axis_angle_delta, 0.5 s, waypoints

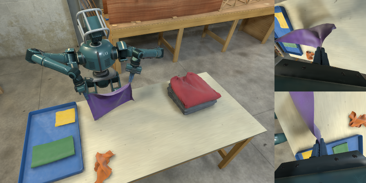R 434 -140 1069, 18 17 -97, 98 2 18, 2. L 406 192 1129, 17 -33 -93, 28 92 -27, 2. Base. Camera 1326 -28 1938, -68 20 -70, 29 96 0

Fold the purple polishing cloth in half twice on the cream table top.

right position: 0.2 -1.5 1.4; rotation: -0.98 -0.16 -0.10 9.9; gripper: 0.0
left position: 0.0 1.3 -1.8; rotation: 0.13 -0.13 -0.98 5.7; gripper: 0.0
base: 0.0 0.0 0.0
